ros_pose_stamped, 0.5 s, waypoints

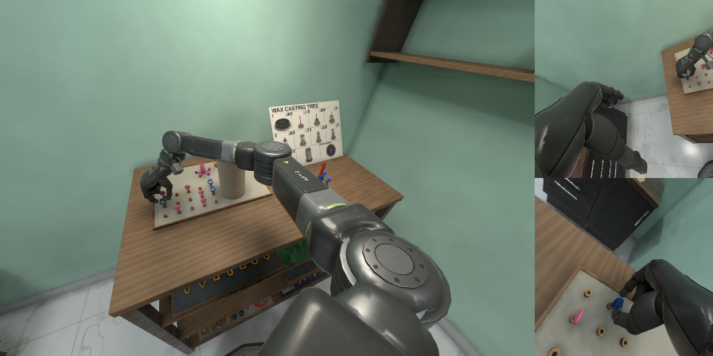R 641 -169 53, 0 0 -100, 41 91 0, 12, tips 15 28 124, 15 65 125, 6 44 74, -10 40 66, -21 39 60. L 367 50 510, 0 1 -100, -100 0 0, 96, tips 15 12 123, 21 -106 124, 4 -106 125, -13 -107 122, -28 -104 102. Head -49 37. Camera 97 -67 532, 48 -60 -64, -75 -66 6
right_pose: {position: {x: 0.6408, y: -0.1688, z: 0.0528}, orientation: {x: -0.211, y: -0.977, z: -0.001, w: 0.001}}
right_gripper: {position: 0.0117}
right_thumb: {thumb_x: 0.0149, thumb_y: 0.0278, thumb_z: 0.1240}
right_index: {index_x: 0.0152, index_y: 0.0655, index_z: 0.1254}
right_middle: {middle_x: 0.0063, middle_y: 0.0435, middle_z: 0.0739}
right_ring: {ring_x: -0.0098, ring_y: 0.0402, ring_z: 0.0660}
right_little: {little_x: -0.0212, little_y: 0.0388, little_z: 0.0598}
left_pose: {position: {x: 0.3674, y: 0.0501, z: 0.5100}, orientation: {x: -0.706, y: 0.708, z: 0.003, w: 0.000}}
left_gripper: {position: 0.0960}
left_thumb: {thumb_x: 0.0153, thumb_y: 0.0120, thumb_z: 0.1231}
left_index: {index_x: 0.0211, index_y: -0.1057, index_z: 0.1242}
left_middle: {middle_x: 0.0040, middle_y: -0.1062, middle_z: 0.1253}
left_ring: {ring_x: -0.0125, ring_y: -0.1069, ring_z: 0.1215}
left_little: {little_x: -0.0281, little_y: -0.1044, little_z: 0.1022}
head: {pan: -0.854, tilt: 0.639}

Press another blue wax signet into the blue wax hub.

right_pose: {position: {x: 0.6401, y: -0.1683, z: 0.0517}, orientation: {x: -0.211, y: -0.978, z: -0.001, w: 0.001}}
right_gripper: {position: 0.0050}
right_thumb: {thumb_x: 0.0149, thumb_y: 0.0318, thumb_z: 0.1240}
right_index: {index_x: 0.0152, index_y: 0.0605, index_z: 0.1254}
right_middle: {middle_x: 0.0063, middle_y: 0.0434, middle_z: 0.0739}
right_ring: {ring_x: -0.0099, ring_y: 0.0402, ring_z: 0.0659}
right_little: {little_x: -0.0209, little_y: 0.0387, little_z: 0.0599}
